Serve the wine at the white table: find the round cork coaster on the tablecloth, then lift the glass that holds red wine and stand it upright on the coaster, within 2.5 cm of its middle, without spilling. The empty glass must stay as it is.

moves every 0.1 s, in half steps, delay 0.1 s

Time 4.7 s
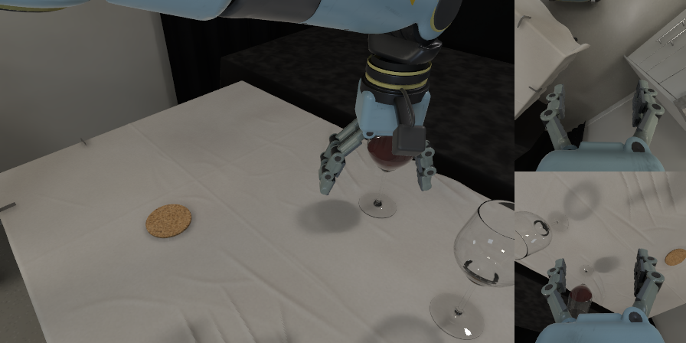C538 R535581341501600500400501509104e468501303 L276582436500600501400500509104e269551361

hold
R500498503499496499500
R502496507497490494500
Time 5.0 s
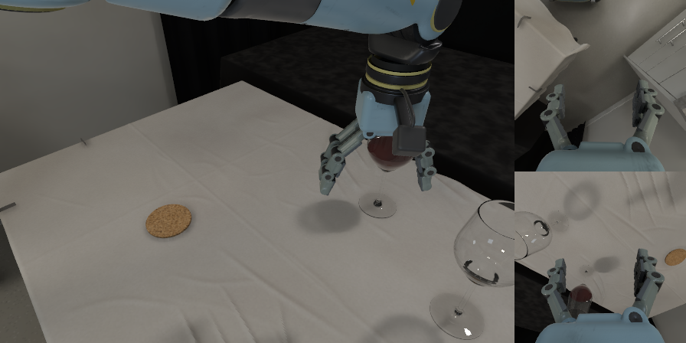C538 R535581342501600499400501507104e468502303 L276582436500600501400500509104e269551361

R506494514492482490500
R508490518489474485500
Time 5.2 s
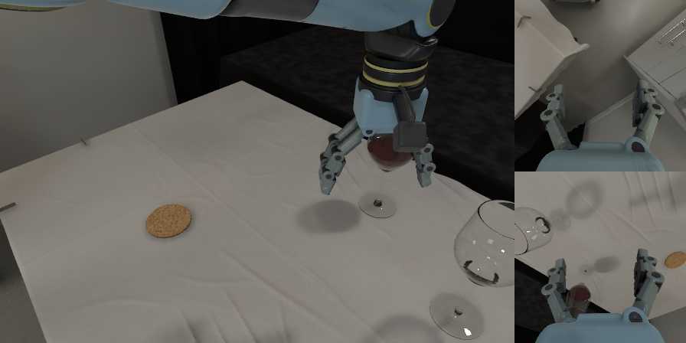C538 R535581343504600497400504502104e468502303 L276582436500600501400500509104e269551361

R510488525489470482500
R511486523488470481500
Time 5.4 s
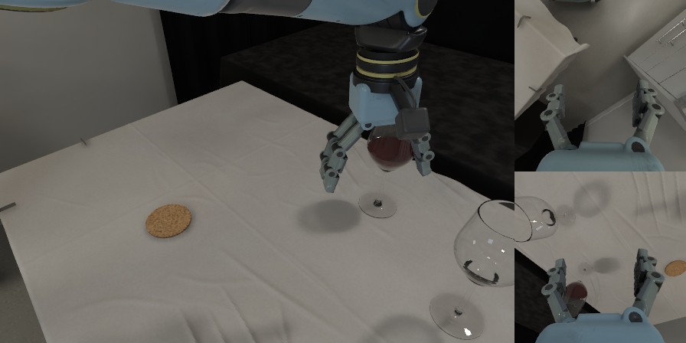C538 R537579346513599493402512487104e468501303 L276582436500600501400500509104e269551361

R511486526488470481500
R511486526488470481500
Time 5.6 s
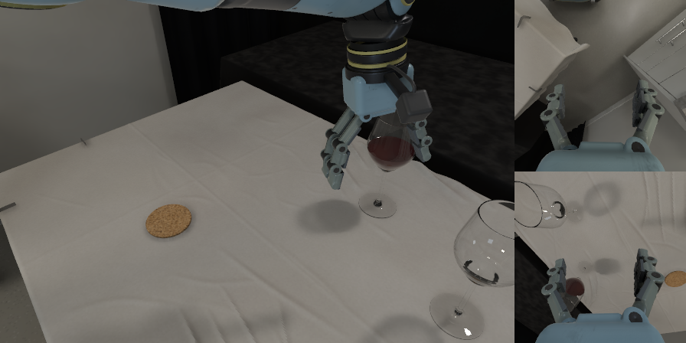C538 R538578348519598491404517478104e468501303 L276582436500600501400500509104e269551361

R510486528489470482500
R510486528489470482500
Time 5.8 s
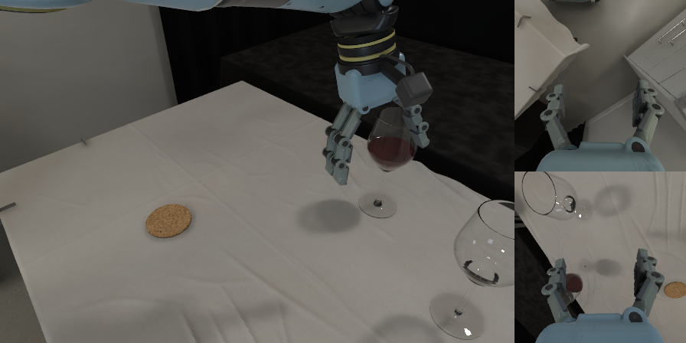C538 R539576352529595489410523464104e468502303 L276582436500600501400500509104e269551361

R508486526488470481500
R508488526488472481500
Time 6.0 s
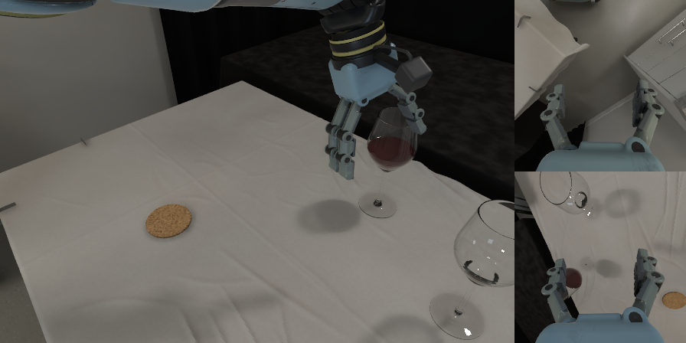C538 R540575355537592488416527453104e468502304 L276582436500600501400500509104e269551361

R508488526488472481500
R508488526488470481500
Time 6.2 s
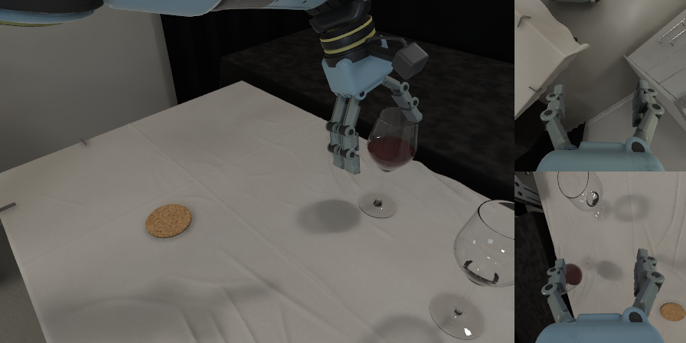C538 R541573358545589488424531443104e468504304 L276582436500600501400500509104e269551361

R508486526488470481500
R508486526488470481500
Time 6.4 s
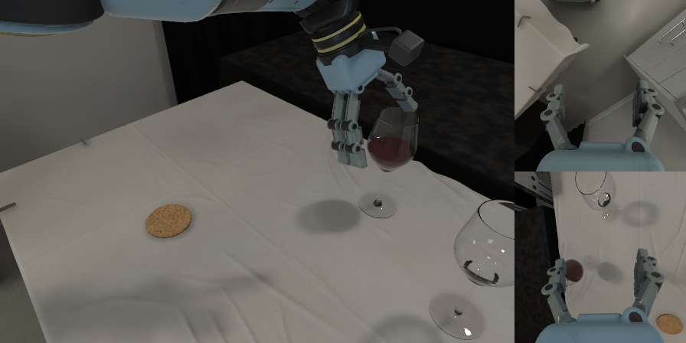C538 R542572360552585489433532433104e467505304 L276582436500600501400500509104e269551361

R507486528489472479500
R506488527488472478500
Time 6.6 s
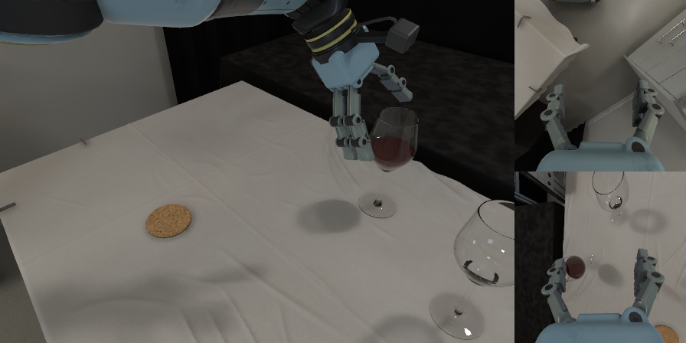C538 R543571363558581490440534427104e467506304 L276582436500600501400500509104e269551361

R506488527486472479500
R506486527488472481500
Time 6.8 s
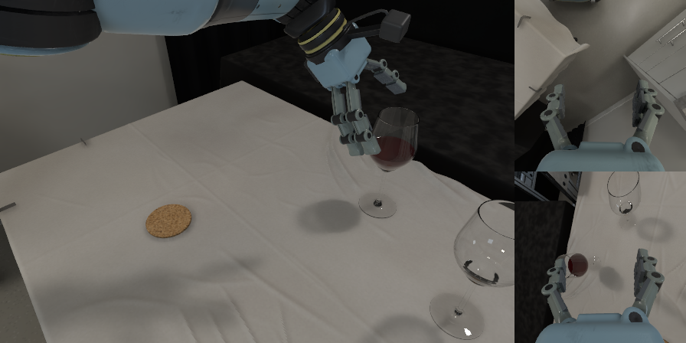C538 R544569366566575493454533418104e466508304 L276582436500600501400500509104e269551361

R504486528488470481500
R504486528488470481500
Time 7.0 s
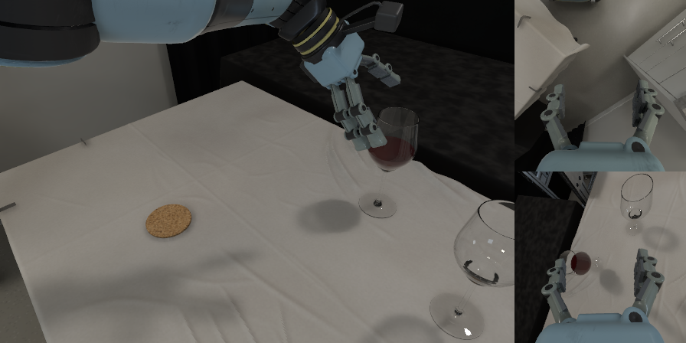C538 R544568369571571496463532413104e466509303 L276582436500600501400500509104e269551361

R504484528489472479500
R504482528488472478500
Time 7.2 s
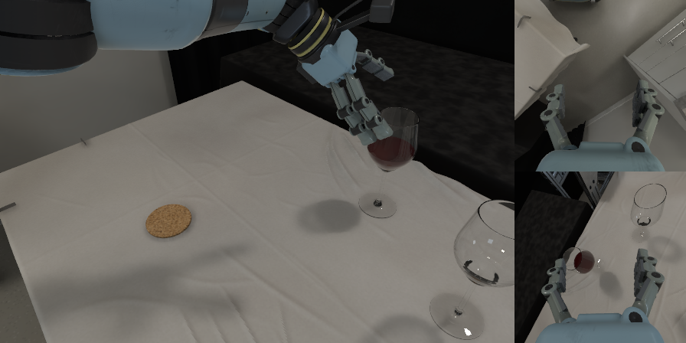C538 R545566373577564502478530407104e465510303 L276582436500600501400500509104e269551361

R503484530486472479500
R503484530488472481500
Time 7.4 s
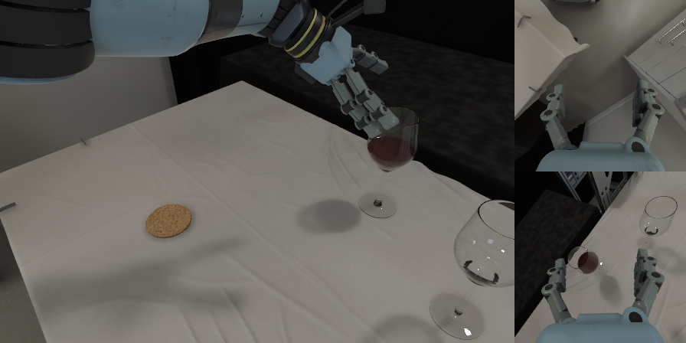C538 R545564376581558507490526404104e465511302 L276582436500600501400500509104e269551361

R504484531489472479500
R504482531488472478500
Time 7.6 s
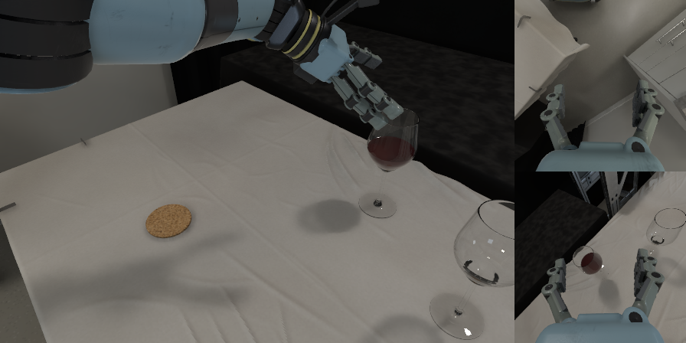C538 R546563378584554512499523403104e464512302 L276582436500600501400500509104e269551361

R502482531488472478500
R500484530488472478500
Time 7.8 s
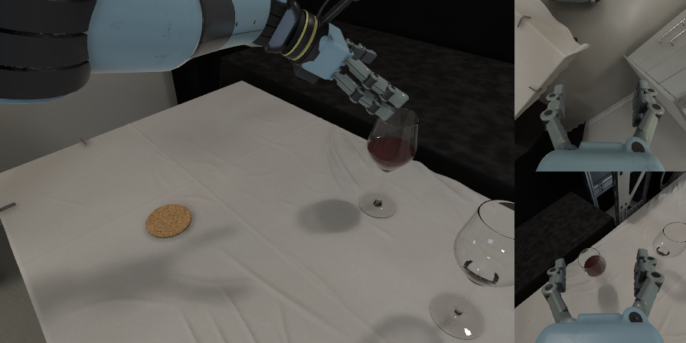C538 R546561383587546519514516402104e464513302 L276582436500600501400500509104e269551361

R500484530486472479500
R500484530486472479500
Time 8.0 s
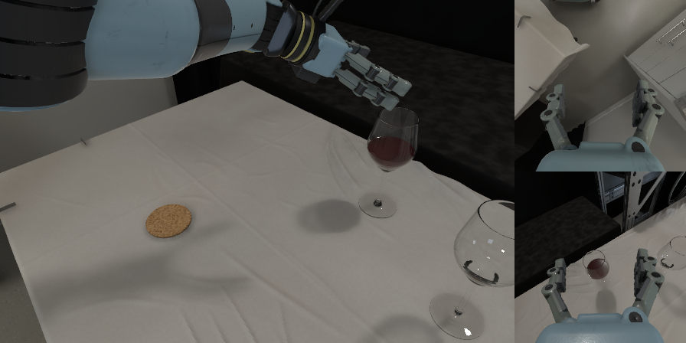C538 R546559386588541526525509403104e464514301 L276582436500600501400500509104e269551361

R499486526488476481500
R497490519492482485500
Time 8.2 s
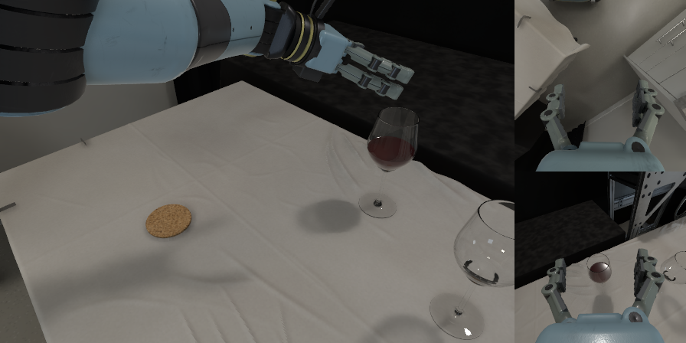C538 R546558388588537530531504405104e463515301 L276582436500600501400500509104e269551361

R498494511495490490500
hold
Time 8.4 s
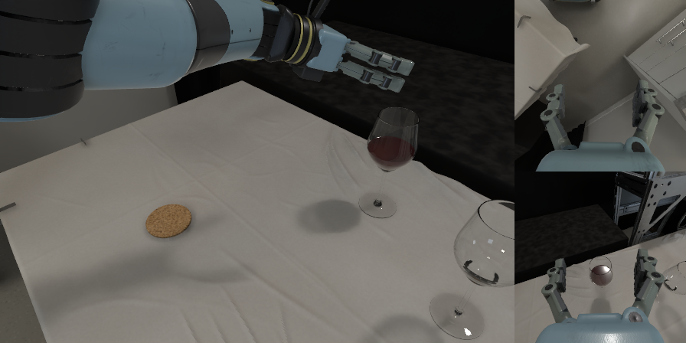C538 R546557390588534533536500407104e463515301 L276582436500600501400500509104e269551361

hold
R499498499
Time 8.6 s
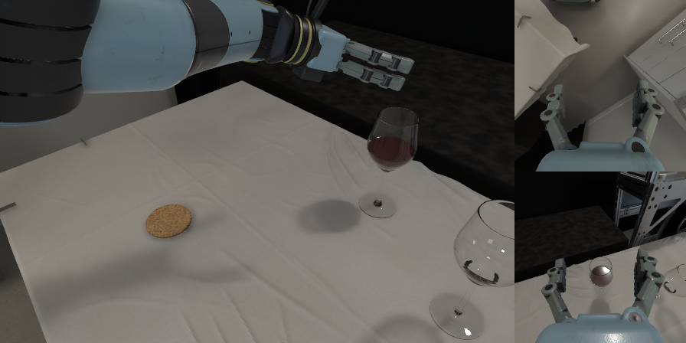C538 R546557390588534533536500407104e463515301 L276582436500600501400500509104e269551361

R499500499 L499502499
R500510500e501510499 L499512499e500512500
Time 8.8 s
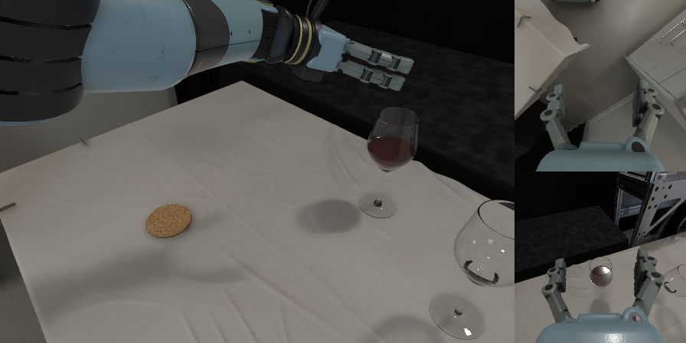C538 R546558390588534534536500407104e463515301 L276582436500600501400500509104e269552361

R500524500e501522499 L500524500e500526500
R500538500e501534499 L500536500e500538500
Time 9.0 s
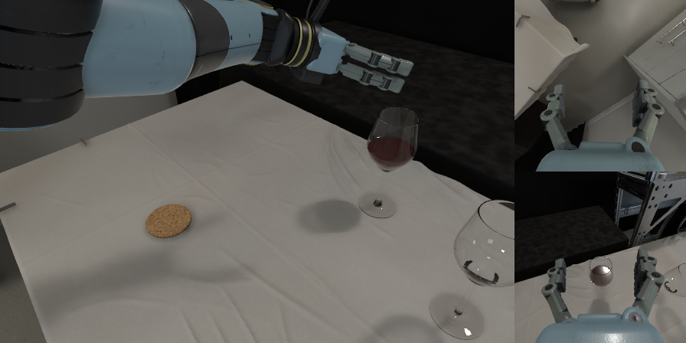C538 R546560390588534534536500407104e463518301 L276585436500600501400500509104e269554361

R500546500e500542500 L500544500e500542500
R499554499e496552502 L499554499e500546497
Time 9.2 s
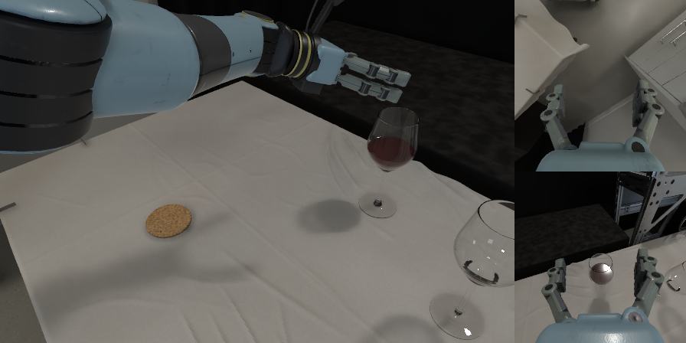C538 R546567389588534534536500407104e463523301 L276591436500600501400500509104e269559361

R500548500e499546501 L499550499e500544497
R500542500e501540501 L500542500e500544500
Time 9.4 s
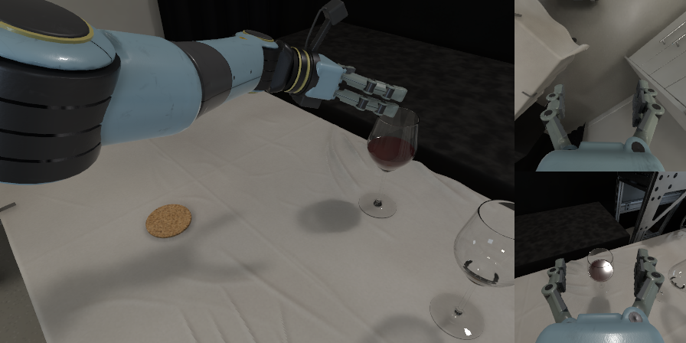C538 R546572390588534534536500407104e462528301 L276596436500600501400500509104e269564361

R500542500e503540500 L500544500e500544500
R499544499e503540500 L500546500e500544500
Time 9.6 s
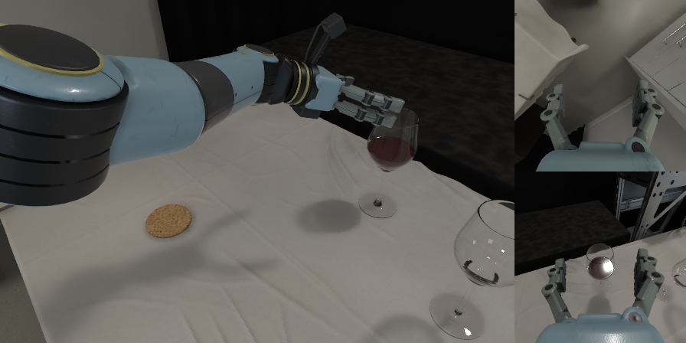C538 R546576389588534534536500407104e462533301 L276600437500600501400500509104e269569361

R500542500e503538500 L500544500e500544500
R500540500e503536500 L500542500e500544500
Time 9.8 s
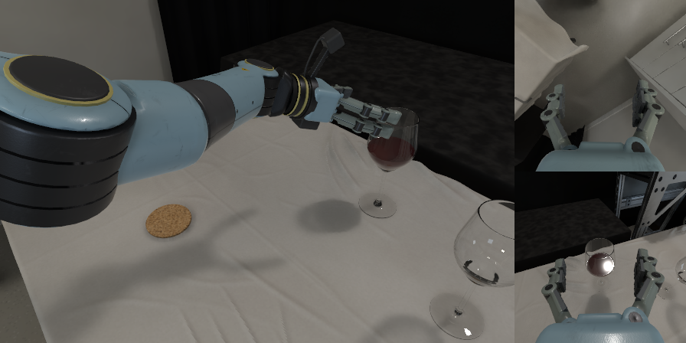C538 R546580389588534534536500407104e463537301 L276605437500600501400500509104e269573361

R500540500e503536500 L500544497e500544500
R499540499e503536500 L500544497e500544500
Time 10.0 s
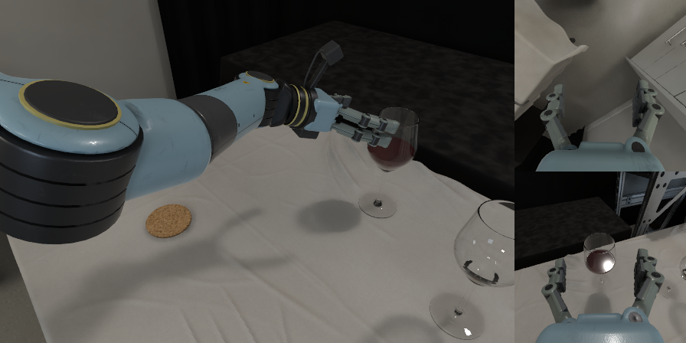C538 R546586390588534534536500407104e463541301 L276611436500600501400500509104e269578361

R499542499e503536500 L500546497e500544500
R500542500e503536500 L500548497497500500500e500544500
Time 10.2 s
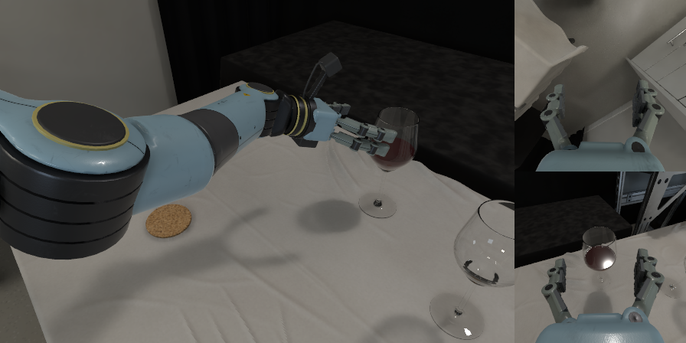C538 R545589389588534534536500407104e463545301 L276615436500600501400500509104e269583360

R500540500e504534501 L500548497e500544503
R500540500e506534500 L500548497e500546500
